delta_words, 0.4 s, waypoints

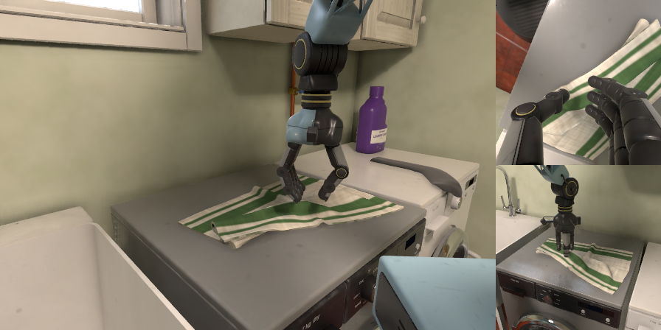R 138 235 624, 0 100 0, -95 0 31, 31, tips 0 -28 176, 30 25 178, 0 26 179, -30 25 178. Camera 326, 0 28 96, 100 0 0

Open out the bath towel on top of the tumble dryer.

R left 60 near 24 ccw 30 tipleft 1t500500500i500500500m500500500r500500500
